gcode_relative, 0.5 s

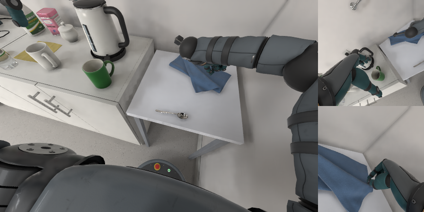R 561 -102 78, 14 -31 -94, 66 -68 32, 0, tips 15 42 124, 17 53 126, 7 43 71, -10 40 64, -21 39 57. L 313 275 357, 0 0 -100, -100 0 0, 96, tips 15 12 123, 21 -106 124, 4 -106 125, -13 -107 122, -28 -104 102. Camera 119 20 433, 50 14 -86, 27 -96 0

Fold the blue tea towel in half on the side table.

T1 G91 G1 X-17.8 Y12.7 Z-4.8 A5.4 B1.0 C-4.9 S30.1
T1 M100 (thumb) -1.0 -30.2 0.8
T1 M100 (index) -2.1 29.8 1.0
T1 M100 (middle) -0.2 0.0 3.2
T1 M100 (ring) 0.1 -0.2 3.2
T1 M100 (little) -0.6 0.2 1.7
